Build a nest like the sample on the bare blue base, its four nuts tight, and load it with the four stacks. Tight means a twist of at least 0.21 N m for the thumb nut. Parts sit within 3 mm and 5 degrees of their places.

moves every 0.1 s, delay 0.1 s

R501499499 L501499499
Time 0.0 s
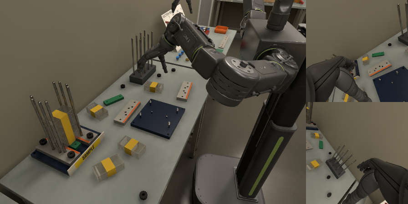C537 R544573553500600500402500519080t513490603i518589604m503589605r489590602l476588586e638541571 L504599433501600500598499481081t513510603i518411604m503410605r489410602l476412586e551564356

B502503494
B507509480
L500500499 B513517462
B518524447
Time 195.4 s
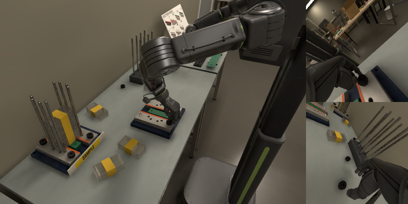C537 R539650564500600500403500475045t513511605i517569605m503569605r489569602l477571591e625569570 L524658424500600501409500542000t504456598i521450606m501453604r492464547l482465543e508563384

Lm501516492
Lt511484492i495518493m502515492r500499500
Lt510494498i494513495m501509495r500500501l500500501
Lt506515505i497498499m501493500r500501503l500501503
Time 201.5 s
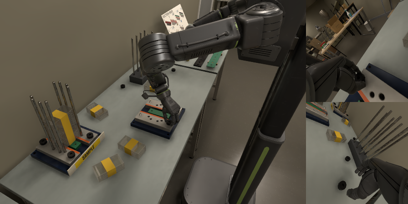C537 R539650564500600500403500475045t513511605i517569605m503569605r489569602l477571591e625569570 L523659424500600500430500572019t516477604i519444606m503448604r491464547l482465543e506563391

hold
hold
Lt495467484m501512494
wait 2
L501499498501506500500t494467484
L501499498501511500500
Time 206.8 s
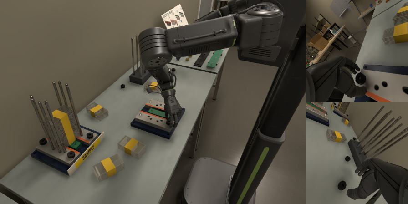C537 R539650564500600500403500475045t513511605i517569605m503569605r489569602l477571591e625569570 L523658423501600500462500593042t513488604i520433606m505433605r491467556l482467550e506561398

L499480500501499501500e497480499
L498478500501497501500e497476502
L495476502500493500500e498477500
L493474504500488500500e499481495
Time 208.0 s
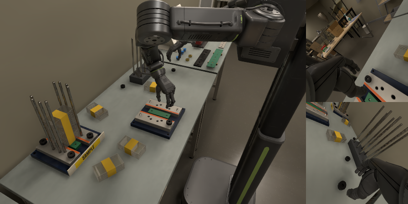C537 R539650564500600500403500475045t513511605i517569605m503569605r489569602l477571591e626569570 L515635428499600501432499573042t513488604i520433606m505433605r491467556l482467550e505542392

hold
hold
L501500499
L503501502502498499500
L509502511505493497500e500503501
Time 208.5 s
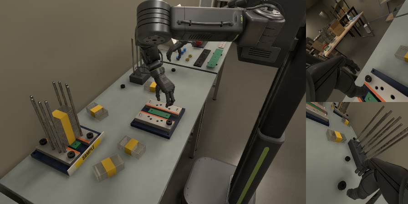C537 R539650564500600500403500475045t513511605i517569605m503569605r489569602l477571591e626569570 L515635428499600501430499572042t513488604i520433606m505433605r491467556l482467550e505542392

L517503525511485494500e500504499
L524502542517476490500e500506499
L527498559522465487500e499508499
L523492575525454485500e500510498
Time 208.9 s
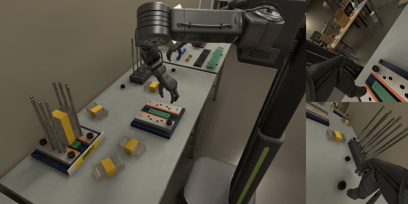C537 R539650564500600500403500475045t513511605i517569605m503569605r489569602l477571591e626570570 L521636439505599515418496557042t513488604i520433606m505433605r491467556l482467550e505543392

Re497500499 L512484588527443484500e500512496
L494478594526434483500e500515495
L472472591522426481500e501516492
L449473579517421480500e501517493
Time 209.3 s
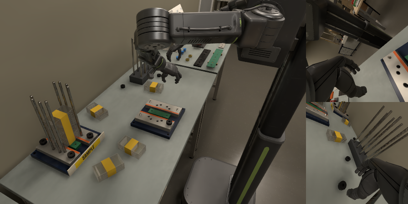C537 R539650564500600500403500475045t513511605i517569605m503569605r489569602l477571591e626570570 L524630470502589546400506492042t513488604i520433606m505433605r491467556l482467550e505546392

L430479559510417479500e501518493
L420491535503418477500e502518491
L421503510496421476500e502518491
L431514488490427475500e502517493
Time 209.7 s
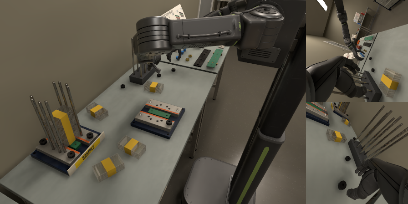C537 R539650564500600500403500475045t513511605i517569605m503569605r489569602l477571591e626570570 L499624490478587544453530417042t513488604i520433606m505433605r491467556l482467550e505551391

L446523472486435474500e502517493
L463526465484445475500e502515495
L479525464485456477500e502513496
L491521468486466481500e502509497
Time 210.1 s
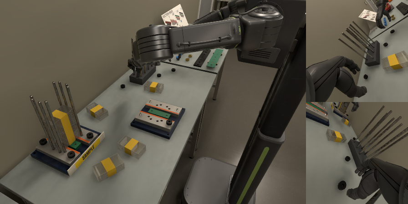C537 R539650564500600500403500475045t513511605i517569605m503569605r489569602l477571591e626570570 L482632480485598513530517406042t513488604i520433606m505434605r491467556l482467550e505555389

L498515475490477486500e501506499
L501508485493487492500e500503501
L501503493
hold
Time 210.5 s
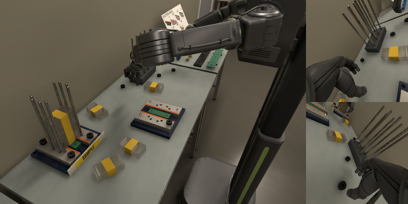C537 R539650564500600500403500475045t513511605i517569605m503569605r489569602l477571591e626570570 L481637472500600500555500417042t513488604i520433606m505434605r491467556l482467550e506558387

hold
L501499499500500500500
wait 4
Re500503501 Le500503499
R501498499e501505501 Le500505498
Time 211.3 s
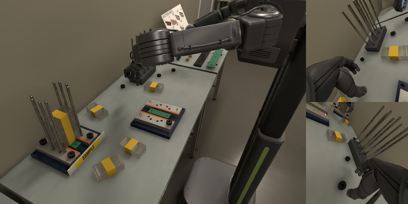C537 R539650564500600500403500475045t513511605i517569605m503569605r489569602l477571591e626570570 L481637472500600499556499417042t513488604i520433606m505434605r491467556l482467550e506558387

Re503508502 Le500506498
Re503509502 Le499506498
Re504511502 L501499498e499507497
Re504512502 L501498499e500508497
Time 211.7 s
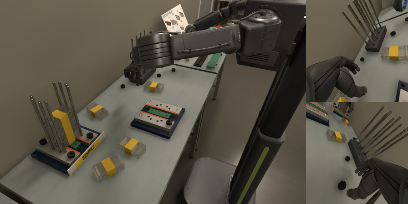C537 R539650564500600500403500475045t513511605i517569605m503569605r489569602l477571591e627572571 L481637472500600499556499417042t513488604i520433606m505434605r491467556l482467550e506559386

Re504514502 Le500509497
Re505515502 Le500510497
Re505517502 Le500511497
Re505518501 Le501512496
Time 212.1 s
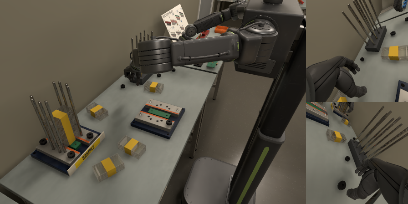C537 R539650564500600500403500475045t513511605i517569605m503569605r489569602l477571591e629576571 L481637472500600499556499417042t513488604i520433606m505434605r491467556l482467550e506562385

Re504517501 Le501511497
Re503517501 Le501511497
Re503517501 Le501512497
Re503518501 Le501513497
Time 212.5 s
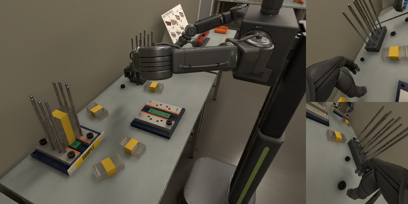C537 R539650564500600500403500475045t513511605i517569605m503569605r489569602l477571591e632582572 L481637472500600499556499417042t513488604i520433606m505434605r491467556l482467550e506566383

Re503518501 Le501513497
R500499499e502519501 Le502513498
Re502520501 Le502514498
Re502521501 Le502514498
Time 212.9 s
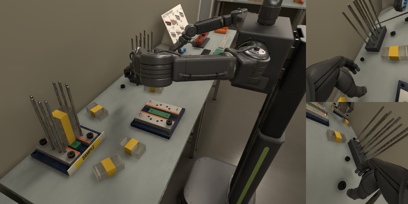C537 R539650564500600500403500475045t513511605i517569605m503569605r489569602l477571591e633587572 L481637472500600499556499417042t513488604i520433606m505434605r491467556l482467550e507571382

Re502522500 Le502515498
Re501520500 Le502514498
Re501517500 L500500499e502513499
R501500499e500514501 Le501511500
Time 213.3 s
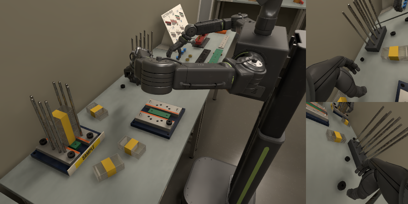C537 R539650564500600500403500475045t513511605i517569605m503569605r489569602l477571591e635594572 L481637472500600499556499417042t513488604i520433606m505434605r491467556l482467550e508576381

Re500512500 Le501509500
Re499510500 L501500499e501507500
Le501506500
R500500499
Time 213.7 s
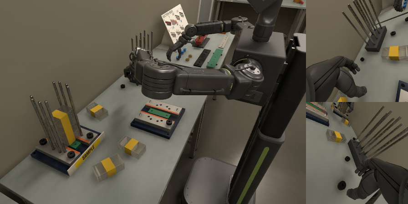C537 R539650564500600500403500475045t513511605i517569605m503569605r489569602l477571591e635599572 L481637472500600499556499417042t513488604i520433606m505434605r491467556l482467550e508579380

hold
hold
hold
hold
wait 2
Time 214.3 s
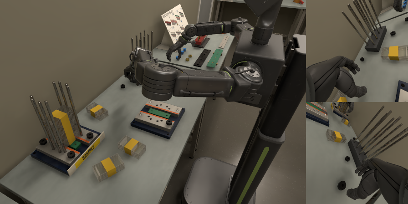C537 R539650564500600500403500475045t513511605i517569605m503569605r489569602l477571591e635600572 L481637472500600499556499417042t513488604i520433606m505434605r491467556l482467550e508580380

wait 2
L498501503
L495503508
L490507518500499500500
L486510526
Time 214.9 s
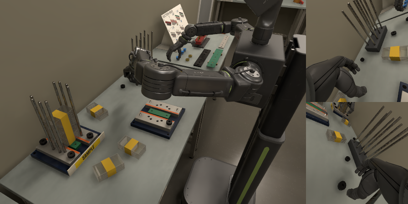C537 R539650564500600500403500475045t513511605i517569605m503569605r489569602l477571591e635600572 L480638474500600499556499417042t513488604i520433606m505434605r491467556l482467550e508580382

L482512533501498500500
L480513536
L479514537501498501500
L479514537
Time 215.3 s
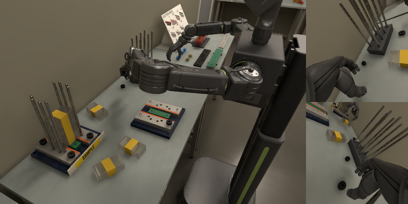C537 R539650564500600500403500475045t513511605i517569605m503569605r489569602l477571591e635600572 L473642485501600499557499418042t513488604i520433606m505434605r491467556l482467550e505583393

L479515537500498501500e500513547
L479515537501498501500e502515549
L479515536501498501500
L480516534501498501500
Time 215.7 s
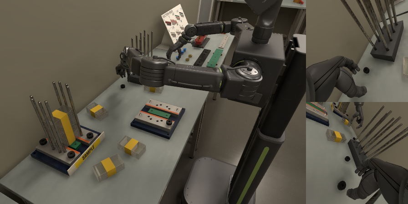C537 R539650564500600500403500475045t513511605i517569605m503569605r489569602l477571591e635600572 L466647499501600499559498419042t513488604i520433606m505434605r491467556l482467550e505587409

R501499498 L484516529
L488517522
L492517515
L494517509
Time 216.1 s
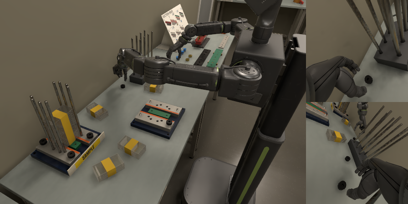C537 R539650564500600500403500475045t513511605i517569605m503569605r489569602l477571591e635600572 L460653509501600499560498420042t513488604i520433606m505434605r491467556l482467550e508594423

L496514505
L498510503
hold
hold
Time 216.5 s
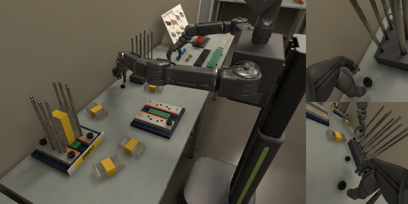C537 R539650564500600500403500475045t513511605i517569605m503569605r489569602l477571591e635600572 L459658511501600499560499420042t513488604i520433606m505434605r491467556l482467550e510599429

hold
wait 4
L501502499
L501505499
L502509499
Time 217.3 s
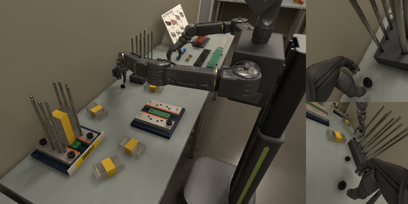C537 R539650564500600500403500475045t513511605i517569605m503569605r489569602l477571591e635600572 L459659511500600499560499420042t513488604i520433606m505434605r491467556l482467550e510599429

L502511498500499501500
L502513497
L502514497
L502515497
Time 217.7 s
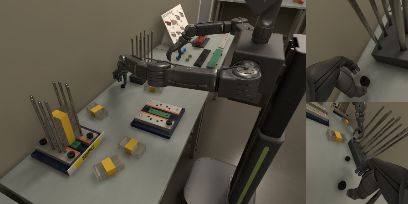C537 R539650564500600500403500475045t513511605i517569605m503569605r489569602l477571591e635600572 L459663511500600499561500421042t513488604i520433606m505434605r491467556l482467550e510601430

L502515498
L502512498
L502509498
hold
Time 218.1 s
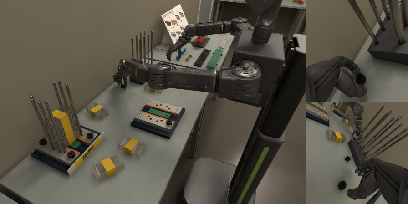C537 R539650564500600500403500475045t513511605i517569605m503569605r489569602l477571591e635600572 L459668511500600499561500421042t513488604i520433606m505434605r491467556l482467550e511604430

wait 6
L501498498
hold
hold
hold
Lt500497500i500503499m500502500
Lt500495500i500506499m500504500
Li500505500
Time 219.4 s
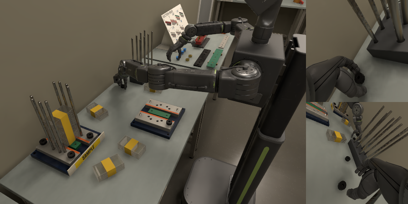C537 R539650564500600500403500475045t513511605i517569605m503569605r489569602l477571591e635600572 L459669511500600499561500421041t513487604i520434606m505434605r491467556l482467550e511605430

Lt500496500i500504500m500504500
Lt500496500i500504500m500504500
Li500505500m500504500
Lt500497500i500504500m500504500
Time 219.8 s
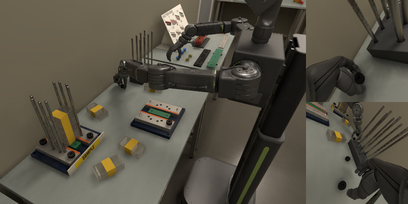C537 R539650564500600500403500475045t513511605i517569605m503569605r489569602l477571591e635600572 L459669511500600499561500421029t513482604i520441605m505440605r491467556l482467550e511605430

Lt500497500i500504500m500504500
Lt500496500i500505500m500504500
Lt500501500i499500500m500504500
Lt500497500i499501500m501500500
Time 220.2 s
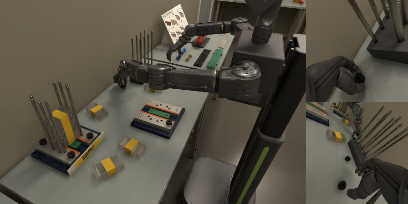C537 R539650564500600500403500475045t513511605i517569605m503569605r489569602l477571591e635600572 L459669511500600499561500421024t513480605i520444606m505443605r491467556l482467550e511605430

Lt501490498i499504499m500502499r500499498l500500499
Lt501483496i499508498m500505498r500500497l500500498
Ll501500498
Lt501484495i499510497m500508497r500500498l501500498
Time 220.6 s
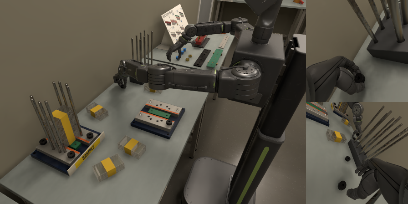C537 R539650564500600500403500475045t513511605i517569605m503569605r489569602l477571591e635600572 L459669511500600499561500421022t513479604i520444606m505444605r491466554l482467549e511605430

Lr500500498l501500498
Lm499509497r500500498l500500498
L502497498t502484495r500500498l500500498
L502494498t502483495r500500498l500500498
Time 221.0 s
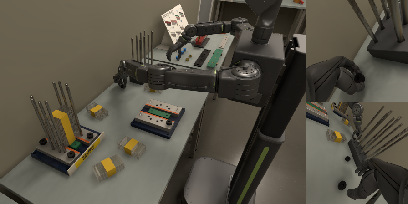C537 R539650564500600500403500475045t513511605i517569605m503569605r489569602l477571591e635600572 L459669511500600499561500421021t512478604i520445605m505444605r492466552l483467547e511605430

L502488498i499510497m500508497r500500498
L502484498r500499498l500499498
L503480495500499500500e495484495
L504476490500496500500
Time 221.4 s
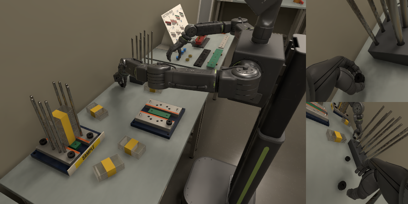C537 R539650564500600500403500475045t513511605i517569605m503569605r489569602l477571591e635600572 L459666511499600499561500421021t512478604i521445605m505445605r492466549l482467545e510603429

L507473481500492500500
L510470473500489500500r500499499l500499499
L512470467500486499500
L513473464500484499500
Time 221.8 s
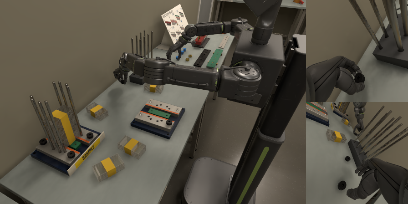C537 R539650564500600500403500475045t513511605i517569605m503569605r489569602l477571591e635600572 L461657506499600499567500425021t512478604i521445605m505445605r492465548l482466544e507594422

L514480463500483499500
L515487464499482499500t503482495i498510497r500499499
L515492465499481500500
L514496465499480500500
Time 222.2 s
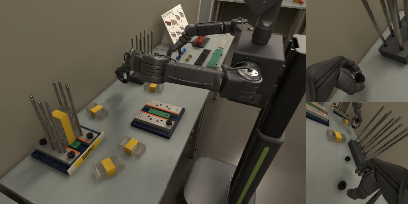C537 R539650564500600500403500475045t513511605i517569605m503569605r489569602l477571591e635600572 L466650494499600500580500440021t512478604i521445605m505445605r492465547l482465543e505585410

L514498466500480500500
L514500467500480499500e500492482
L514500467500480499500e501492484
L515500466499480499500
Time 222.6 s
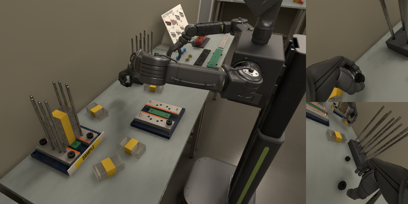C537 R539650564500600500403500475045t513511605i517569605m503569605r489569602l477571591e635600572 L471649483499600500592500460020t513478604i521445605m505445605r492464547l482465543e505582402

L515501467499480500500
L515501468499480500500
L514501467499480500500e502492490
L514500467499480499500e503486493
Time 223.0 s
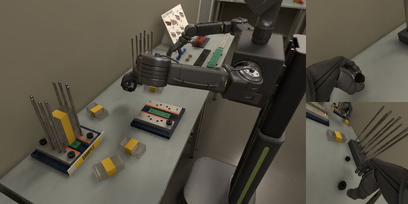C537 R539650564500600500403500475045t513511605i517569605m503569605r489569602l477571591e635600572 L475649472500600500599500483020t513478604i521445605m505445605r492464547l482465543e506580396

L514499467500480499500e505481495
L514500467500480499500e505481496
L514500467499479500500e506481497
L514500467499479500500e506481498
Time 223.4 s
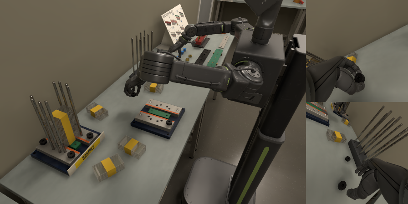C537 R539650564500600500403500475045t513511605i517569605m503569605r489569602l477571591e635600572 L480649461500600500600500506020t513478604i521445605m505445605r492464547l482465543e507574393

L514500467499480500500e506482498
L514500468499480499500e507481499
L513502470499482499500e506482500
L511504473499485499500e506484502
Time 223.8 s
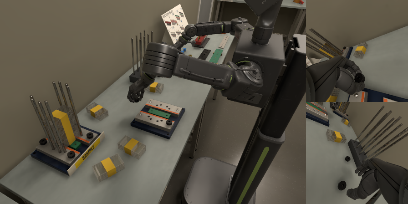C537 R539650564500600500403500475045t513511605i517569605m503569605r489569602l477571591e635600572 L485649450500600500595500530020t513478604i521445605m505445605r492464547l482465543e509567391

L509506478499488500500e504488503
L507508482499491500500e503493504
L506509486500494500500e502496504
L504509488500496500500e501496504
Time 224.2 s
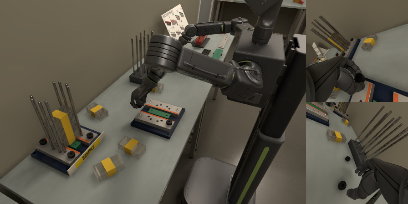C537 R539650564500600500403500475045t513511605i517569605m503569605r489569602l477571591e635600572 L488651443500600500589500545020t513478604i521445605m505445605r492464547l482465543e511563391

L503507490500497500500
L502505492
hold
L501501497499499500500
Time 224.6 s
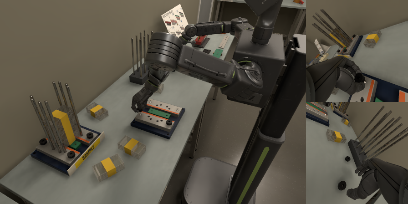C537 R539650564500600500403500475045t513511605i517569605m503569605r489569602l477571591e635600572 L489654439500600500588500548020t513478604i521445605m505445605r492464547l482465543e511562392

hold
hold
hold
hold
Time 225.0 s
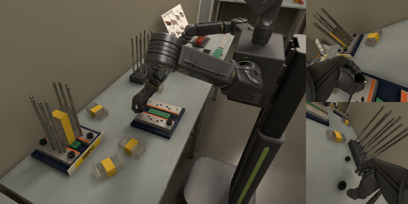C537 R539650564500600500403500475045t513511605i517569605m503569605r489569602l477571591e635600572 L489654439501600499587500549020t513478604i521445605m505445605r492464547l482465543e511562392

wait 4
L501499499501500500500
L500500499
hold
hold
hold
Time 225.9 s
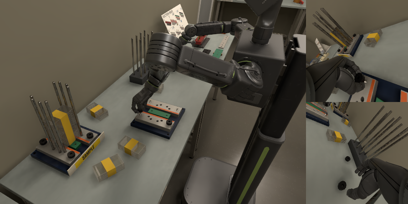C537 R539650564500600500403500475045t513511605i517569605m503569605r489569602l477571591e635600572 L489654439501600500587500549020t513478604i521445605m505445605r492464547l482465543e511562392

L501501500
hold
L501502500
L501503499
L501504499
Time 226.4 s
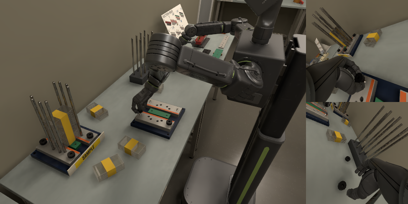C537 R539650564500600500403500475045t513511605i517569605m503569605r489569602l477571591e635600572 L489655439501600500587500549020t513478604i521445605m505445605r492464547l482465543e511563392

hold
L501503499
L501503499
L501504499
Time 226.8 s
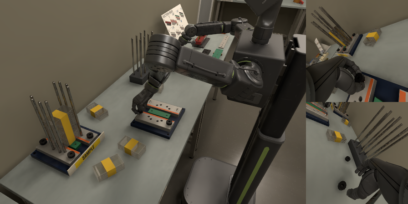C537 R539650564500600500403500475045t513511605i517569605m503569605r489569602l477571591e635600572 L489656439501600500587500549020t513478604i521445605m505445605r492464547l482465543e511564393

L501504499
L501504498
L501505498
L501505499
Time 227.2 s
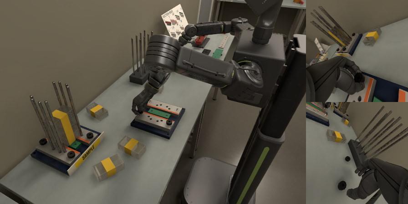C537 R539650564500600500403500475045t513511605i517569605m503569605r489569602l477571591e635600572 L490657439500600500587500549020t513478604i521445605m505445604r492464547l482465543e510564393

L501503500
hold
hold
Lt502483495i497511496
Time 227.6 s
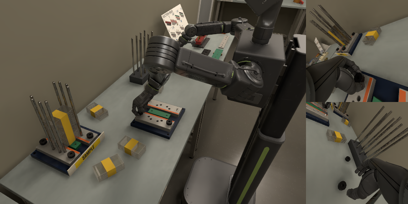C537 R539650563500600500403500475045t513511605i517569605m503569605r489569602l477571591e635600572 L490658439500600500587500549020t513478604i521445605m505445605r492464547l482465543e510565393

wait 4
L501502499500504499500
L501503499500510499500
L501503499500518499500
L501503499500527500500
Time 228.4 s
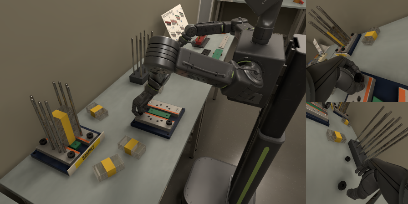C537 R539650564500600500403500475045t513511605i517569605m503569605r489569602l477571591e635600572 L489658439501600499589499545020t513478604i519445605m504445604r492464547l482465543e510565392

L501503499500540500500e505507463
L501502499500552499500e508518443
L501502499500560499500e513532427
L502502499501564500500e519541424
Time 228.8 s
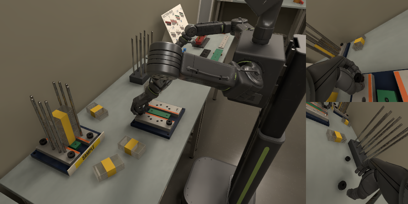C537 R539650564500600500403500475045t513511605i517569605m503569605r489569602l477571591e635600572 L489658439501600499600499505020t512478604i519445605m504445604r492464547l482465543e512567381

L502502499501565500500e522542433
L502502498501564500500e521535449
L502502498501559500500e515522469
L501502498502553500500e509513484
